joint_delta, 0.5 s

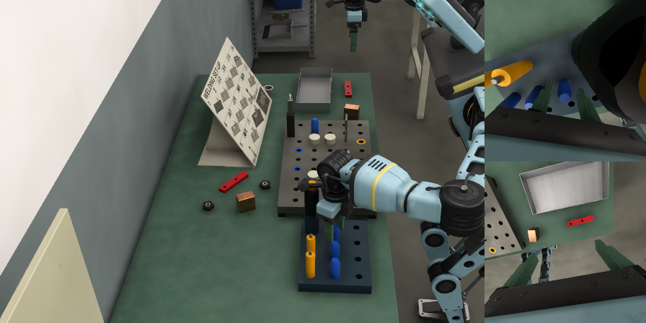R joints 144 78 -94 117 -74 108 -139, 389 -403 236, 0 1 -100, -1 -100 -1, 110. L joints 114 72 -91 108 89 -87 7, 460 396 72, 0 -1 -100, -50 -87 1, 45. Torso joints 408. Base. Camera 493 1579 1165, 13 -80 -59, -99 -11 -7

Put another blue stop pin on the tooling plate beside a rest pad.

L496500499499497505500470 B500500500
